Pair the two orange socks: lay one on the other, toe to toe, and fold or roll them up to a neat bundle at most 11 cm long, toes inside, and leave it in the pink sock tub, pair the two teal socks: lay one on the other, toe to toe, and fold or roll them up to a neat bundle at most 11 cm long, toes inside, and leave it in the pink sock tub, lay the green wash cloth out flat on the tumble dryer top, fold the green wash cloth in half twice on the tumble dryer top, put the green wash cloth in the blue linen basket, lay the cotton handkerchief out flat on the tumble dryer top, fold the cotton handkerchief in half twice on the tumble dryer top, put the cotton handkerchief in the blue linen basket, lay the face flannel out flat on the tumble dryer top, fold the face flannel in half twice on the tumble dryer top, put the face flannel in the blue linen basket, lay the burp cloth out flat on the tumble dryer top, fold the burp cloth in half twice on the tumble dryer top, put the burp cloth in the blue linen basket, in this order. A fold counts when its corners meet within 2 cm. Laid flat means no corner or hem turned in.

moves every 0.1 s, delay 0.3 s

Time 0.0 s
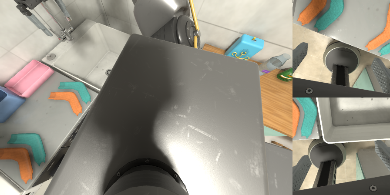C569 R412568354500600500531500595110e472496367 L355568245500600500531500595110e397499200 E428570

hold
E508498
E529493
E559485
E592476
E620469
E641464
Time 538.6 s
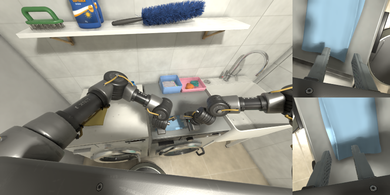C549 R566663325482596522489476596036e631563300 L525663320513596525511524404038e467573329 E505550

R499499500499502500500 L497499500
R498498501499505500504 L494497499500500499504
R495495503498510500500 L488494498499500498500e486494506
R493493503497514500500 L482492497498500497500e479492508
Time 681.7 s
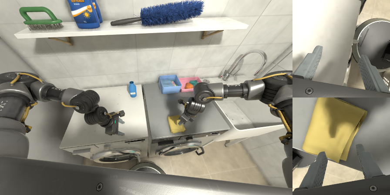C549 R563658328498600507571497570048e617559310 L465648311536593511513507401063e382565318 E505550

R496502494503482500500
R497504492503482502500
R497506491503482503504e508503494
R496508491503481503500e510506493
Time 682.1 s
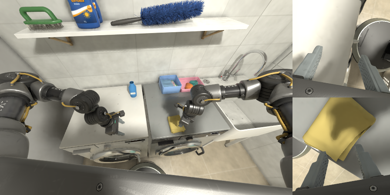C549 R562658326500599510549491587047e614559312 L465648311536593511513507401063e382565318 E505550

R496508490503481503500e512509491
R497509490503481503500e512510490
R497509492503481503500
R498509493503482503500
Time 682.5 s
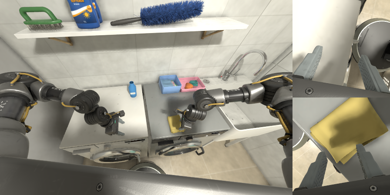C549 R560661322493599514525488596051e617561310 L465648311536593511513507401063e382565318 E505550

R498509495503483503500
R499511497502487502503
R500513499501491501500
R500512500
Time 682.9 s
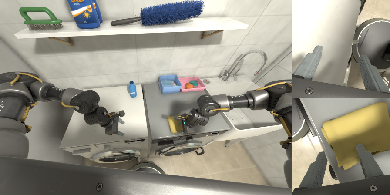C549 R559664319485598515499484599051e622565306 L465648311536593511513507401063e382565318 E505550

R500509500500499500496
R500506500
R500504500
R500505500
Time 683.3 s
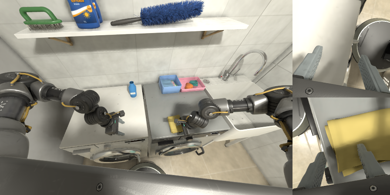C549 R559669319483597515488483598054e624569303 L465648311536593511513507401063e382565318 E505550

R500507500
R500507500
R500505500
hold
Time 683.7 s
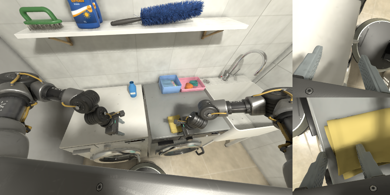C549 R559672319483597515488483598050e624571303 L465648311536593511513507401063e382565318 E505550

hold
hold
R500500499501500500500
R500500498
R501500496502500501500
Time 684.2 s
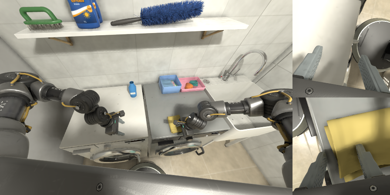C549 R559673319483597515488483598050e624572303 L465648311536593511513507401063e382565318 E505550

R501500494503500501500
R501501493504500501500
R500502493506500501500
R500502493507500501500
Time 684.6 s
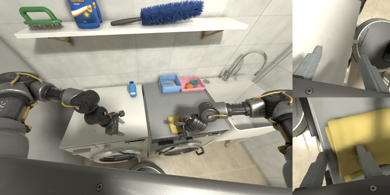C550 R559673318482597517488481597051e625573302 L465648311536593511513507401063e382565318 E505550

R501502493508500501500
R500502494509500501500
R501502493510500501500
R501502493510500501500e514514479
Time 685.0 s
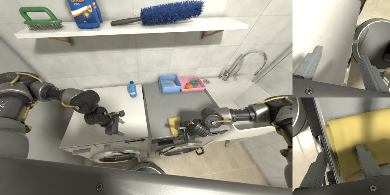C549 R559674315481595525488472595051e628576298 L465648311536593511513507401063e382565318 E505550

R501502493510500502500
R500502494511500502500
R500502494511500502500
R499501495511500502500
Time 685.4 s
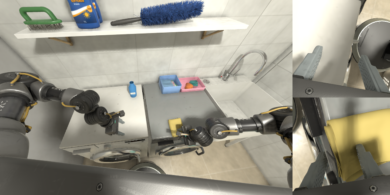C549 R560675312479590538489459590051e633582291 L465648311536593511513507401063e382565318 E505550

R500501496510500502500
R501502497510500501500
R501502498510500501500
R502501498510500501500
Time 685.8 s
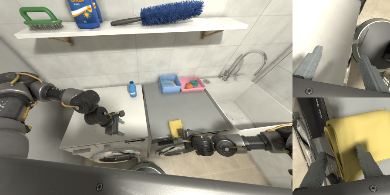C549 R559676310477583551490446583051e639591277 L465648311536593511513507401063e382565318 E505550

R502501499509500501500
R501501499506500501500
R500500500504500501500
hold
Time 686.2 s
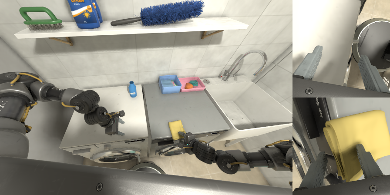C549 R560676308476576561490436576051e640600266 L465648311536593511513507401063e382565318 E505550

hold
hold
hold
R500500501501500500497
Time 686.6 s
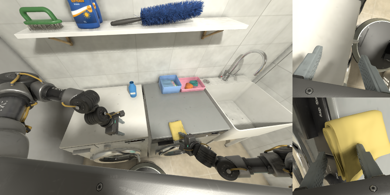C549 R560677308476572565491432573050e639604262 L465648311536593511513507401063e382565318 E505550

R500499501502500500500
R499499502503500500500
R499498501502500500497
R500498501
R500498501501500500497
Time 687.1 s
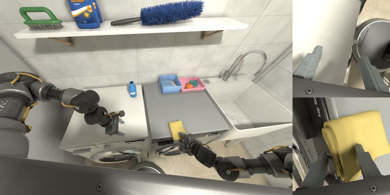C549 R560676309476571566491431571048e639604262 L465648311536593511513507401063e382565318 E505550

R500498502
R500498501500500500497
R500497501
R500497501499500500497
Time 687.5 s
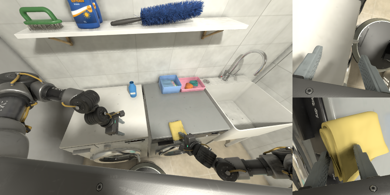C549 R560676309476570567491429570042e638605261 L465648311536593511513507401063e382565318 E505550

hold
R500499500499500500497
hold
R500500500500500500497
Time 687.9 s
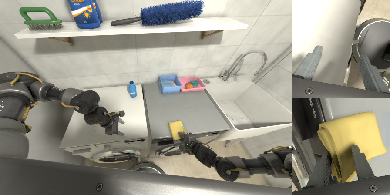C549 R560674310476570567491430571036e639605262 L465648311536593511513507401063e382565318 E505550

hold
R499499500500500500496e499499504
R499498501499500500500
R499497502498500500496
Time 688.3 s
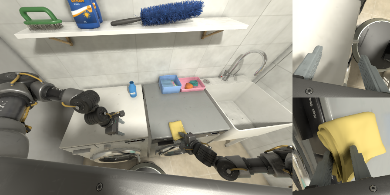C549 R560674310476571567491430571030e639604262 L465648311536593511513507401063e382565318 E505550

R500497501497500500500
R500497501496500500496
R500497501496500499500
R500497502496500499496
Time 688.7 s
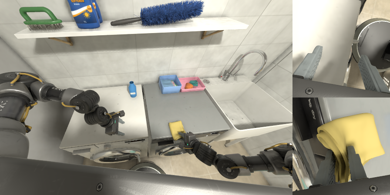C549 R560674310476572565491431572022e639603264 L465648311536593511513507401063e382565318 E505550

R500498501496500499500
R500498500497500500496
R500498500497500500500
R500499500498500500496
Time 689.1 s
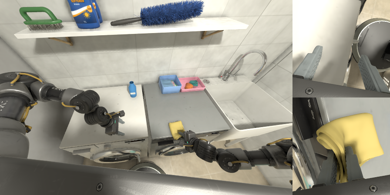C549 R560672311477575561491436576016e640599267 L465648311536593511513507401063e382565318 E505550

hold
R500500500499500500497
R500500500500500500506
hold
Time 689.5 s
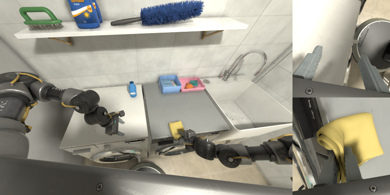C549 R560672311477578559490438578013e641596270 L465648311536593511513507401063e382565318 E505550

hold
hold
hold
hold
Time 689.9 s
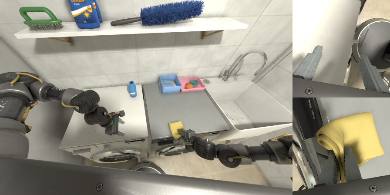C549 R560672311477578559490438578013e641595270 L465648311536593511513507401063e382565318 E505550

R500498501499500500500
R500495501
R499492503498500500500
R499488504497500500500
R499484507496500499500
R500481509496500499500
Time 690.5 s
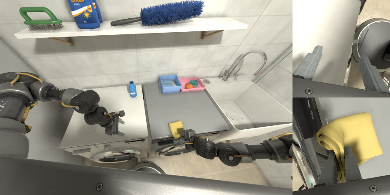C549 R560671311477578558490439579013e641594271 L465648311536593511513507401063e382565318 E505550

R501478512495500499500
R502477514495501499500e488454541
R503478517495501499500
R502478518495501499500e486461531
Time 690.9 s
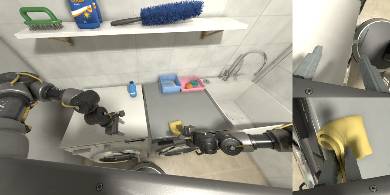C549 R560665314477581555490442581012e641585279 L465648311536593511513507401063e382565318 E505550

R502479518495501499500e488469522
R503480519495501499500
R503481521495501499506
R502481522496501499500
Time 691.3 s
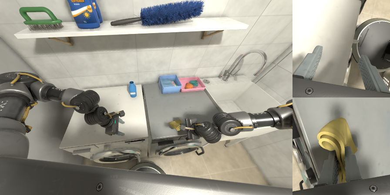C549 R560655321478584550491447585012e637568292 L465648311536593511513507401063e382565318 E505550

R502482522496501499500
R502483523496501500500
R501484524497500500500
R501486524497500500500
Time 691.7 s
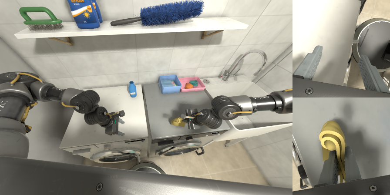C549 R561647330480587545491453588012e633556298 L465648311536593511513507401063e382565318 E505550

R501487525497501499500
R501487526497501499500e490485508
R500488526e490488508
R499489527498500500500e490489507
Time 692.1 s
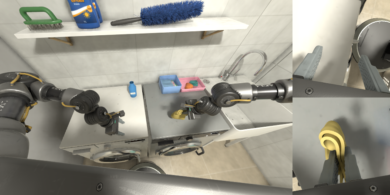C549 R562640339480589541491457590012e630549301 L465648311536593511513507401063e382565318 E505550

R499491527e490492507
R500491528499501500500
R500492528499501500500
R499493527
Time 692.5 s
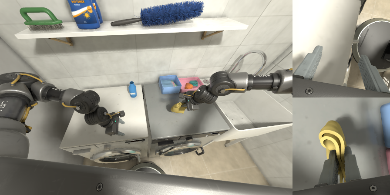C549 R562636351481591538492460591012e626544304 L465648311536593511513507401063e382566318 E505550

R499493527499500500500
R499493527
R499494528499501500500
R499494528
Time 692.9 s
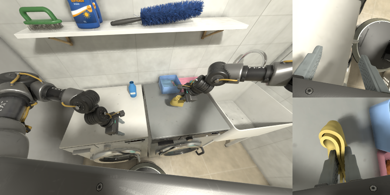C549 R561632363481591536493462592012e621542307 L465648311536593511513507401063e382565318 E505550

R499495527e483497510
R498496524499500500500e483495509
R499496520e485498508
R499496515
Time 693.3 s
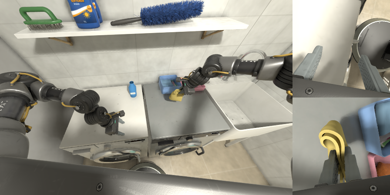C549 R561629374481592535493463593012e615541311 L465648311536593511513507401063e382565318 E505550

R500498510
R500499506
hold
hold
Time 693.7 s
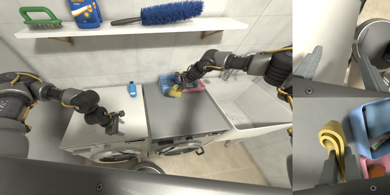C550 R561628383481592534493464593012e609540314 L465648311536593511513507401063e382565318 E505550

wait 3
R501500500
R502500499
R502500499 B500500502
R502500499499501500500 L499500499 B500500504
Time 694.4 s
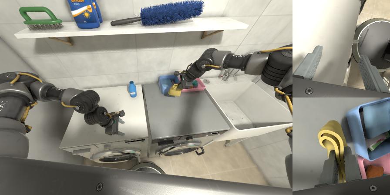C549 R560628385481592534493464593012e608541315 L465648311536593511513507401063e382565318 E505550

R503500499 L497500499500499500500 B500500507
R503499498 L496500499 B500500508
R505499497500501500500 L497500499500499500500 B500500510
R508499496500502500500 L498500498 B500500511
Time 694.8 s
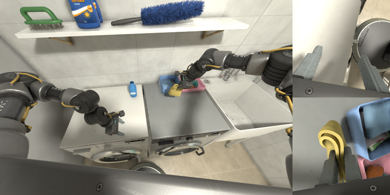C549 R561628385481592534494464593012e608541315 L465648311536593511513507401063e382565318 E505550

R511500496500502500500 L498500498 B500500512
R513500495500502500500 L498500499500499500500 B500500513
R514500494500502500500 B500500515
R515500493500503500500 L498499499 B500500516
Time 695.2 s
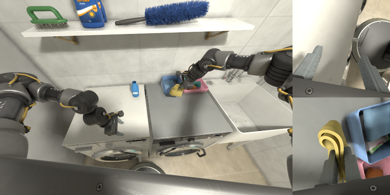C549 R564628383482592534495464593012e611540314 L464648310536593512514507401063e381565317 E505550

R516499493499503500500 L497499499 B500500517
R517499492499503500500 L498500499500499500500 B500500518
R519500491500503500500 L498500499 B500500520
R520500490500504499500 L498500499 B500500521
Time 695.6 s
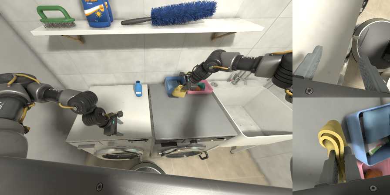C549 R569628381483592535499464593012e615541311 L463648310536593512515507401063e380565316 E505550

R521500489500504500500e514495489 B500500522
R523499489500504500500e516496487 L499500499 B500500522
R524500487499504500500e517498486 L498500499500499500500 B500500522
R524500486499504500500 B500500524
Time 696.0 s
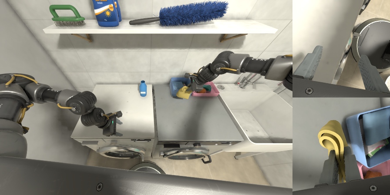C549 R577628378485592536503464593012e622540307 L462648310536593512516507401063e379565315 E505550

R524500486500504500500 B500500525
R524500485500505500500 L499500499 B500500524
R526500484500505500500 B500500524
R526500483499505500500 B500500525
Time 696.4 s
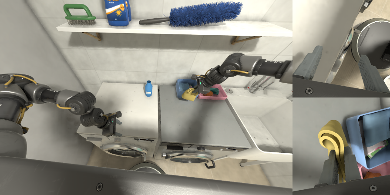C549 R587628373487592536509464593012e629539301 L462648310536593513517507402063e379566315 E505550

R525500483499505500500 B500500525
R525500483500505500500 B500500525
R525500482500505500500 B500500524
R525500481499505500500e515498479 B500500524
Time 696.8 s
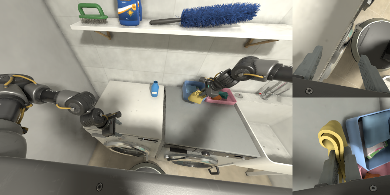C549 R598628366490592537515464592012e637540293 L462648309536593513517507402063e378566315 E505550

R524500481499505500500 B500500524
R523500481500505500500 B500500524
R522500480500505500500 B500500523
R522500480499504500500 L501500501 B500500522
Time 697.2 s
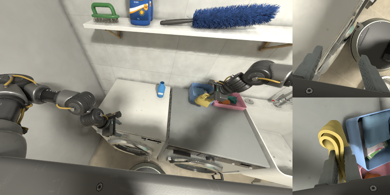C549 R608628358493592538522464591012e644540284 L462648309536593512517507402063e378566315 E505550

R522500481499504500500 B500500521
R521500481500505500500 B500500521
R519500481500505500500 L501500500 B500500520
R518500481500504500500 L501500500500501500500 B500500519
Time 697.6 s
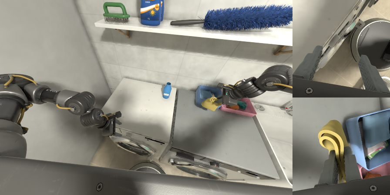C549 R618628350496592538528464589012e650541274 L462648309536593512517507402063e379566315 E505550

R517500482500504500500 L501500500 B500500518
R516500483500504500500 L502500501 B500500516
R515499484499503500500 B500500515
R514500484499503500500 L502499501500501500500 B500500514
